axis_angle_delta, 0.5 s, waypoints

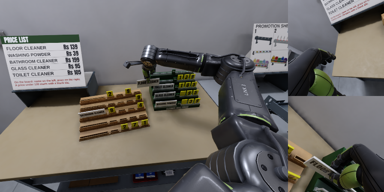R 551 -411 200, -3 -17 -99, 89 -46 6, 1, tips 15 38 124, 24 53 126, 6 55 125, -10 42 56, -22 42 51. L 450 275 335, 0 0 -100, -100 0 0, 96, tips 15 12 123, 21 -106 124, 4 -106 125, -13 -107 122, -28 -104 102. Base. Head -36 40. Camera 91 -50 569, 62 -45 -64, -59 -81 0

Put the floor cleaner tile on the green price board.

right position: 1.1 -11.5 0.1; rotation: -0.74 -0.61 -0.30 0.3; gripper: 0.0; thumb: 0.1 1.0 -0.3; index: -0.2 -0.5 -0.2; middle: 0.0 -0.4 -0.2; ring: 0.0 0.0 0.1; little: 0.1 0.0 0.0
left position: 0.0 0.0 0.0
base: 0.0 0.0 0.0
head: 0.3 0.0
